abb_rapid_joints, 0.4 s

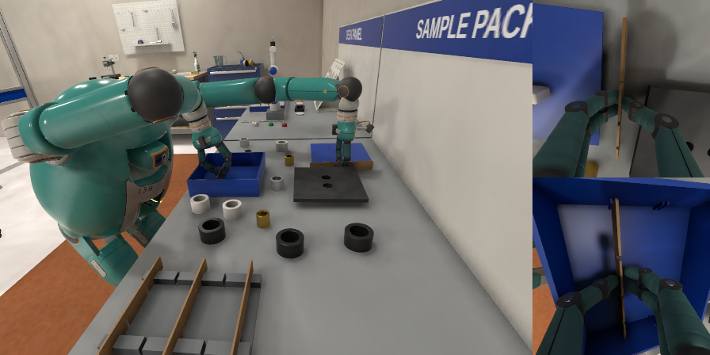R joints 132 26 -82 122 86 -78 108, 318 103 884, 22 13 -97, 93 28 25, 8, tips 0 -13 144, 12 13 147, -12 12 146. L joints 110 52 -71 49 -91 94 -50, 674 280 873, -1 2 -100, 32 -95 -2, 0, tips 0 7 144, 12 -7 146, -12 -7 146. Torso joints 378. Base. Camera 780 -595 1247, -36 83 -43, 93 38 -5
T_ROB_R: MoveAbsJ [131.7,26.2,-81.9,121.5,85.6,-78.4,108.0], vmax, fine, tool0;
T_ROB_R: g_MoveTo 8.1;
T_ROB_R: Set_thumb [0.0,-12.7,143.7];
T_ROB_R: Set_index [11.5,12.6,146.7];
T_ROB_R: Set_middle [-11.5,12.4,146.3];
T_ROB_L: MoveAbsJ [109.9,51.6,-70.7,48.6,-90.8,93.8,-49.7], vmax, fine, tool0;
T_ROB_L: g_MoveTo 0.0;
T_ROB_L: Set_thumb [0.0,6.8,144.4];
T_ROB_L: Set_index [11.5,-7.2,145.9];
T_ROB_L: Set_middle [-11.5,-7.2,145.9];
Set_torso [378.5];
Set_base [0.0,0.0,0.0];

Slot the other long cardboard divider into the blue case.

T_ROB_R: MoveAbsJ [134.5,36.7,-75.9,122.6,95.1,-81.8,99.1], vmax, fine, tool0;
T_ROB_R: g_MoveTo 11.5;
T_ROB_R: Set_thumb [0.0,-14.8,144.9];
T_ROB_R: Set_index [11.5,14.6,146.7];
T_ROB_R: Set_middle [-11.5,14.4,146.3];
T_ROB_L: MoveAbsJ [111.0,51.5,-70.7,48.0,-90.6,95.0,-50.0], vmax, fine, tool0;
T_ROB_L: Set_thumb [0.0,-16.4,129.9];
T_ROB_L: Set_index [11.5,11.2,136.7];
T_ROB_L: Set_middle [-11.5,11.2,136.7];
Set_torso [379.8];
